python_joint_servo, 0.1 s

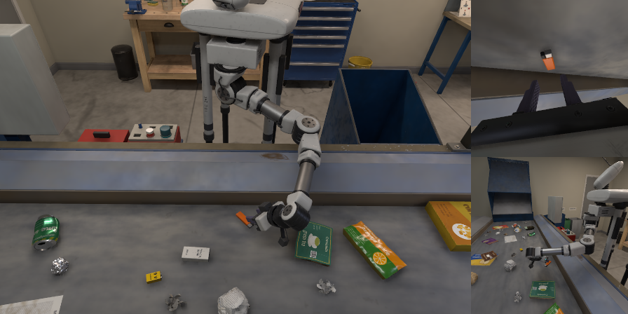R joints -72 83 96 75 55 105 117, 653 206 906, -40 -60 -69, 83 -55 0, 40. Torso joints 679. Base. Camera 1294 300 1756, -72 -19 -67, -26 96 1
arm.servo_j([-1.257, 1.449, 1.675, 1.313, 0.958, 1.835, 2.038])
arm.gripper.move(0.040)
torso.move(0.679)
base.move(0.000, 0.000, 0.000)

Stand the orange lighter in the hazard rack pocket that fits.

arm.servo_j([-1.257, 1.436, 1.683, 1.314, 0.970, 1.824, 2.041])
